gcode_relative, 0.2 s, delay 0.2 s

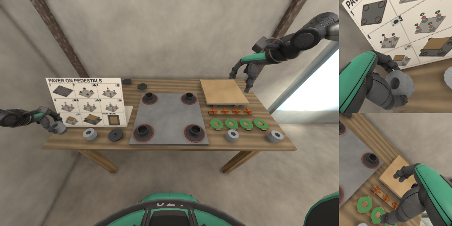R 512 -290 324, 0 0 -100, 98 18 0, 84, tips 15 -3 125, 24 96 126, 6 97 125, -10 40 66, -21 40 59. L 443 575 115, 0 0 -100, -94 -35 0, 50, tips 14 -10 124, 24 -74 125, 6 -75 125, -10 -41 57, -21 -41 51. Base. Head 0 45. Camera 107 0 589, 66 0 -75, 0 -100 0

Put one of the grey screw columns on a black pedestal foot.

T2 G91 G1 X-1.2 Y-40.2 Z3.4 A0.4 B-0.1 C2.8 S34.8
T2 M100 (little) -0.8 -1.8 -1.8
